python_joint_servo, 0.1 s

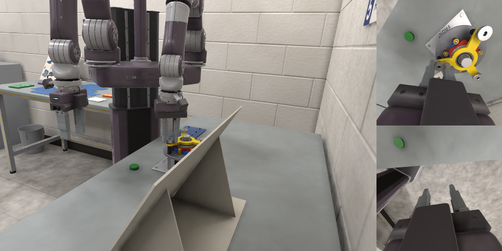R joints 31 14 44 113 1 9 -76, 295 -327 146, 0 0 -100, 70 -72 0, 50. L joints -37 38 30 89 0 23 -157, 375 -53 117, -1 0 -100, 24 97 0, 25. Torso joints 801. Base. Camera 1067 -377 409, -83 47 -31, 48 88 4
right.servo_j([0.533, 0.248, 0.766, 1.967, 0.018, 0.156, -1.319])
right.gripper.move(0.050)
left.servo_j([-0.654, 0.665, 0.521, 1.551, 0.005, 0.408, -2.736])
left.gripper.move(0.025)
torso.move(0.801)
base.move(0.000, 0.000, 0.000)

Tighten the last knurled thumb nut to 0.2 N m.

right.servo_j([0.533, 0.247, 0.766, 1.968, 0.017, 0.156, -1.318])
left.servo_j([-0.653, 0.664, 0.521, 1.552, 0.003, 0.409, -2.743])
left.gripper.move(0.000)
